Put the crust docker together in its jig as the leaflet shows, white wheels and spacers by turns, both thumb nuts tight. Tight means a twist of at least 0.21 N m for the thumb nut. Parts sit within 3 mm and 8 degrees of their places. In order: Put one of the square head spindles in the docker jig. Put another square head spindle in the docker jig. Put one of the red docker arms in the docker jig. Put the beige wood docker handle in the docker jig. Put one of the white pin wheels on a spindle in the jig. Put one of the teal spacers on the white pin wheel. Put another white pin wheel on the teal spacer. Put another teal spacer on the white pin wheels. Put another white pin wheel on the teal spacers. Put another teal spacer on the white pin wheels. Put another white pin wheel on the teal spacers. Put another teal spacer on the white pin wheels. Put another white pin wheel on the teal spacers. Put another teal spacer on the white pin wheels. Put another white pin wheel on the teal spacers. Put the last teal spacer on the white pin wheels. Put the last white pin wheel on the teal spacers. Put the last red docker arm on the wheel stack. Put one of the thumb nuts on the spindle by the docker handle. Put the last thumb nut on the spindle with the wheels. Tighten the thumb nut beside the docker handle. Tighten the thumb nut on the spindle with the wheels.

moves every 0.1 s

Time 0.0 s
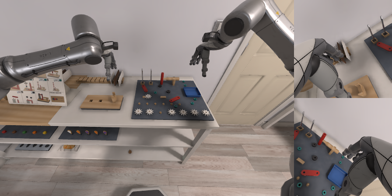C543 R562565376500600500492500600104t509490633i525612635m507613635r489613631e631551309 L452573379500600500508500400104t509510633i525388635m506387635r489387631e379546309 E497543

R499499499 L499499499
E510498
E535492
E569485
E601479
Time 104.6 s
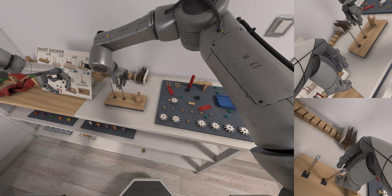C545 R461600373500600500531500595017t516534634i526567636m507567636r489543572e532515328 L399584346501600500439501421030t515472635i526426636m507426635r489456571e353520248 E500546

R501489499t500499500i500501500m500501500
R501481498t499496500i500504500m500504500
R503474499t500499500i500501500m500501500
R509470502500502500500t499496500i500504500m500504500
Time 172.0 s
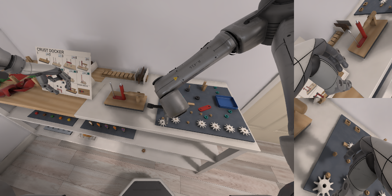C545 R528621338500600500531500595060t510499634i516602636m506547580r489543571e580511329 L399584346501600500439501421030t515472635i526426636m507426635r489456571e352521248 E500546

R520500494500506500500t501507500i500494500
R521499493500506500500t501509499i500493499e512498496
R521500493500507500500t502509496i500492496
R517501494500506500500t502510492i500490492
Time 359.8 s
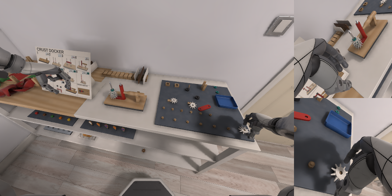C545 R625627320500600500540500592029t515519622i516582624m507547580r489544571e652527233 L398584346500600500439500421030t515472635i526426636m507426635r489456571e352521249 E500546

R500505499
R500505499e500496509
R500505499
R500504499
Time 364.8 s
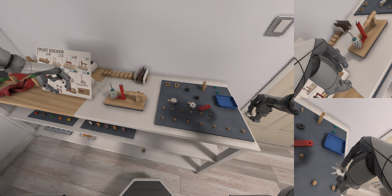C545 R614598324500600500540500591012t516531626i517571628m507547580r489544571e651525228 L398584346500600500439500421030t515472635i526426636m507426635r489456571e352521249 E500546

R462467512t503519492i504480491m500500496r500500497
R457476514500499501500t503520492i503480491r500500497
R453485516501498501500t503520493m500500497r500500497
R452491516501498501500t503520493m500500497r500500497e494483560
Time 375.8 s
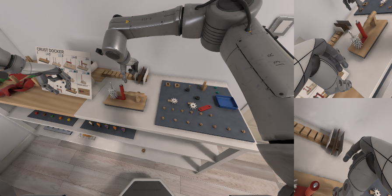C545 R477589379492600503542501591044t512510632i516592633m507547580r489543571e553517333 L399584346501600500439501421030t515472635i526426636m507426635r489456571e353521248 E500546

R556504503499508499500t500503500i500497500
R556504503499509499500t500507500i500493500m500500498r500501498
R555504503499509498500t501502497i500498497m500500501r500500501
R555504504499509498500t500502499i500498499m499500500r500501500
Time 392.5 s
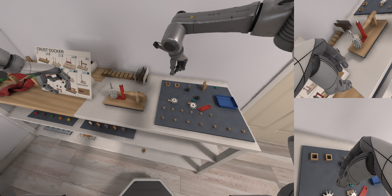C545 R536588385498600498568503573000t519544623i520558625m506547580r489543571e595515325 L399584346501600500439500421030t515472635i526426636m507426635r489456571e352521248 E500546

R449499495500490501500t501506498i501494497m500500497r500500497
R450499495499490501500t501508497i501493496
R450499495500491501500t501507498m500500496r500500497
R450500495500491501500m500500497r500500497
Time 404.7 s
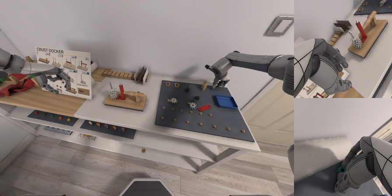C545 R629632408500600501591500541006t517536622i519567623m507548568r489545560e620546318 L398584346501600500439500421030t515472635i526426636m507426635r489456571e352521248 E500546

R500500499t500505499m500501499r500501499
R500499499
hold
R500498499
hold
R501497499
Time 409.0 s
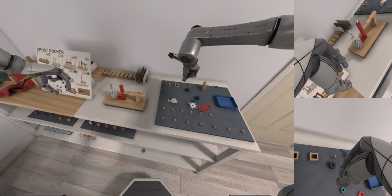C545 R556598385500600501570499572000t519546622i519558624m507547574r489544567e609520319 L398584346500600500439500421030t515472635i526426636m507426635r489456571e352521248 E500546

R452495491500492500500m500500497r500500497e471495515
R453496491499492500500m500500497r500501497
R453495492499492500500m500500497r500501497
R453494493500492501500m500500497r500501497
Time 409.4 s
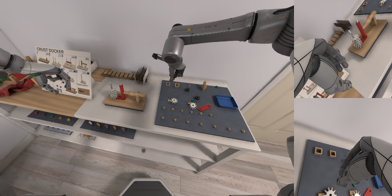C545 R536596381501600500561499579000t519546623i519558624m507547571r489544563e597517325 L399584346500600500439500421030t515472635i526426636m507426635r489456571e352521248 E500546

R452494495500492501500m500500497
R452494495500492501500m500501498r500501498
R452495495499493501500r500501499
R452495496499493501500m500501499r500502499
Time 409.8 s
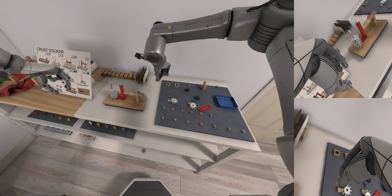C545 R515594379500600499552501586000t519546623i519558624m507548568r489546561e583517330 L399584346500600500439500421030t515472635i526426636m507426635r489456571e352521248 E500546

R452494496500493501500
R452494496500492501500
R452494496500492501500
R452495497500493501500
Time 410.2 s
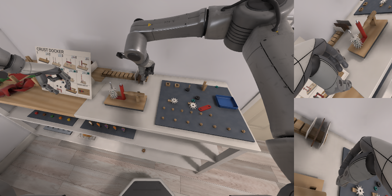C545 R494592378500600498542502591000t519546623i519558624m507548568r489547560e567517333 L399584346500600500439500421030t515472635i526426636m507426635r489456571e352521248 E500546

R453495497500493501500
R452494497500492501500
R452494497500492501500
R453495498500493501500
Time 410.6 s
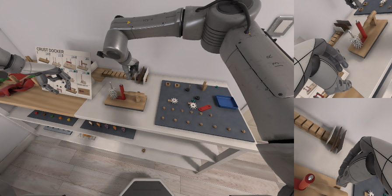C545 R474590377500600497532503595000t519546623i519558624m507548568r489547560e551519333 L399584346500600500439500421030t515472635i526426636m507426635r489456571e352521248 E500546

R454495499500493501500
R457494499500493501500
R461494498500494501500
R466495498501495502500
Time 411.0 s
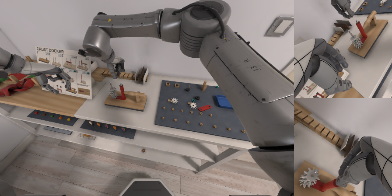C545 R456588376500600496523504597000t519546623i519558624m507548568r489547560e536521331 L399584346500600500439500421030t515472635i526426636m507426635r489456571e353521248 E500546

R470497498501495502500
R476500499500496501500
R483505499500497501500
R490509499501498501500
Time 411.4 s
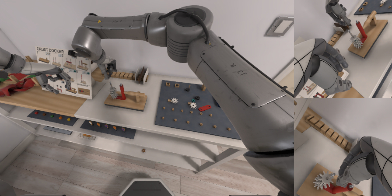C545 R446590376499600496518505598000t519546623i519558624m507548568r489547560e527524329 L399584346501600500439500421030t515472635i526426636m507426635r489456571e353521248 E500546

R497511499
R500509499
R501506498
hold
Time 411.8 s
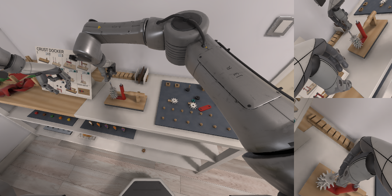C545 R445593376499600496518504598000t519546623i519558624m507548568r489547560e525526329 L399584346501600500439500421030t515472635i526426636m507426635r489456571e353521248 E500546

R501500499
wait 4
R502498498
hold
hold
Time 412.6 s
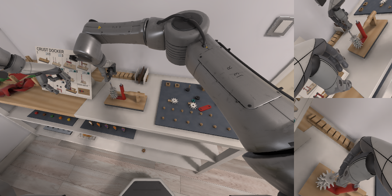C545 R446593376499600496518504598000t519546623i519558624m507548568r489547560e526526329 L399584346501600500439500421030t515472635i526426636m507426635r489456571e353521248 E500546

R502499499
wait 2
R501495499
R502490499
R507485499
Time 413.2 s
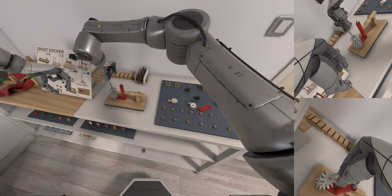C545 R446591376499600496518504598000t519546623i519558624m507548568r489547560e526525329 L399584346501600500439500421030t515472635i526426636m507426635r489456571e353521248 E500546

R515484500500501500500
R528489502499505500500
R539496504498509501500t501505498i501495498
R547500506498510501500t500506497i501494497m499500501
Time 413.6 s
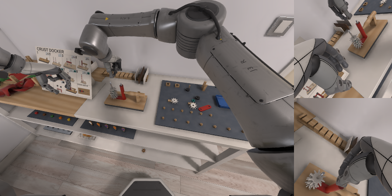C545 R456587377498600496524505597000t519546623i519558624m507548568r489547560e535521331 L399584346501600500439501421030t515472635i526426636m507426635r489456571e353521248 E500546

R552501506499511501500
R554500505499511501500t500503498i501496498m500500502r500499503
R554500505498511501500t500500499i501498499m500497505r500499505
R554501505498511501500t499494500i500503500m500499510r500496508
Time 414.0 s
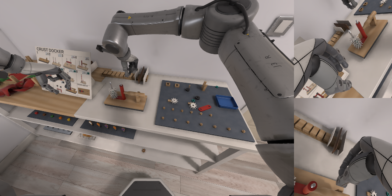C545 R477588380495600495538507592000t519545622i520558624m507547570r489546563e552519333 L399584346501600500439501421030t515472635i526426636m507426635r489456571e352521248 E500546

R555502505498511501500t500497500i500501500r500497507
R555502505498510501500t499495500i499504500m500501506r500498506
R554502505498510501500t499498500i499502500
R554502505498511500500t499496500i499504500m500500502
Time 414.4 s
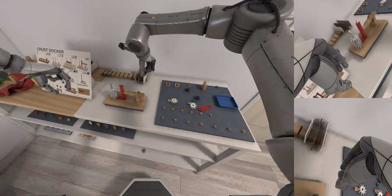C545 R499589383492599494552510585000t518540622i519561624m507547579r489543571e570519333 L399584346501600500439501421030t515472635i526426636m507426635r489456571e352521248 E500546

R554501505499511500500t500498500i500501500
R555501505499511501500t499496500i499503500
R555502505498510501500t500498500i500502500
R555501506498510501500t499497500i499503500
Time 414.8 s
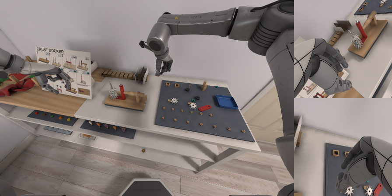C545 R521590386489599493564512576003t517537622i519564624m507547580r489543571e587519330 L399584346501600500439501421030t515472635i526426636m507426635r489456571e352521248 E500546

R554501506499511501500t500499500i500502500
R553501505499511501500t500498500i500503500
R553501505499510501500i500502500
R554501505498510501500t499497500i499502500
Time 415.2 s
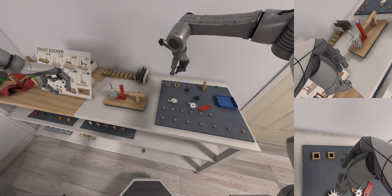C545 R543591389486599493575515565006t517535622i519567624m507547580r489543571e601521324 L399584346501600500439501421030t515472635i526426636m507426635r489456571e352521248 E500546

R554501505498511501500t500498500
R553501505499511500500t500497500i500502500
R553501505499510500500e520502488
R553501505499510501500t500498500i500503500
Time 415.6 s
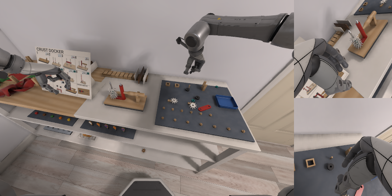C545 R565592392484598493583517552010t517532622i518569624m507547580r489543571e611522319 L398584346501600500439501421030t515472635i526426636m507426635r489456571e352521248 E500546

R554501505499511501500
R555502505499511501500t499498500i499502499
R554501505499510501500
R553501505499510501500t499497500i499502500
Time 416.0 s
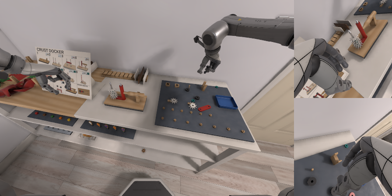C545 R588593395481598494590520539013t516530622i518571623m507547580r489543571e619524313 L398584346501600500439501421030t515472635i526426636m507426635r489456571e352521248 E500546

R553502505499511501500
R553501505500511501500
R552502504500511500500
R549505505499511500500
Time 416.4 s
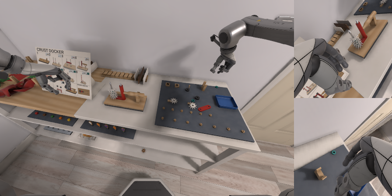C545 R609594398478598496595522524016t516528622i517573624m507547580r489543571e623527310 L398584346501600500439501421030t515472635i526426636m507426635r489456571e352521248 E500546

R544511506499511501500
R538522510500508501500
R532532514
R524540516
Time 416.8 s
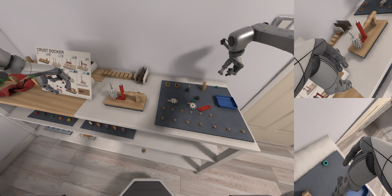C545 R626602402476597497596524513016t516528622i517573624m507547580r489543571e622535314 L398584346500600500439501421030t515472635i526426636m507426635r489456571e352521248 E500546

R516544515
R509542513
R506537510
R503530506
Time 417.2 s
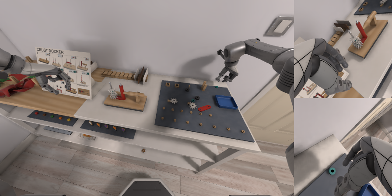C546 R631619408476597496596524513016t516528622i517573624m507547580r489543571e617547320 L398584346500600500439500421030t515472635i526426636m507426635r489456571e352521247 E500546

R500524502
R498516500
R499510499
R499505499
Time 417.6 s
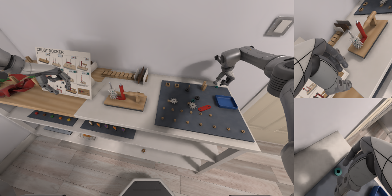C545 R631627409477597497596524513016t516528622i517573624m507547580r489543571e615551321 L398584346500600500439500421030t515472635i526426636m507426635r489456571e352521247 E500546

hold
hold
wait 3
R499499499
hold
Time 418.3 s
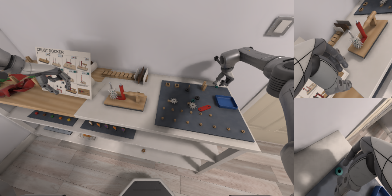C545 R631628409477597497596523513016t516528622i517573624m507547580r489543571e615552321 L398584346500600500439500421030t515472635i526426636m507426635r489456571e352521248 E500546

hold
hold
R500500498
R500501498
R500502499
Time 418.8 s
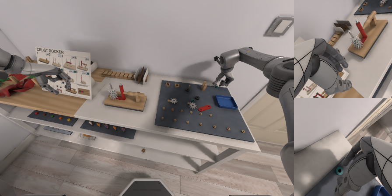C545 R631628409477597497596523513016t516528622i517573624m507547580r489543571e615552321 L398584346500600500439500421030t515472635i526426636m507426635r489456571e352521248 E500546

R500503499
R501505499
R501505499
R500504499
